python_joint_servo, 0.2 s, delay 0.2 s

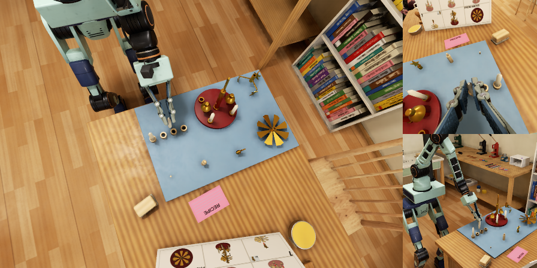R joints -7 36 24 136 43 -45 155, 514 158 119, 71 0 -70, 1 -100 1, 11. Torso joints 346. Base. Camera 737 122 701, -22 19 -96, 36 93 10
arm.servo_j([-0.120, 0.627, 0.419, 2.372, 0.751, -0.779, 2.702])
arm.gripper.move(0.011)
torso.move(0.346)
base.move(0.000, 0.000, 0.000)

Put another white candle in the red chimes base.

arm.servo_j([-0.253, 0.607, 0.495, 2.380, 0.837, -0.802, 2.645])
arm.gripper.move(0.000)
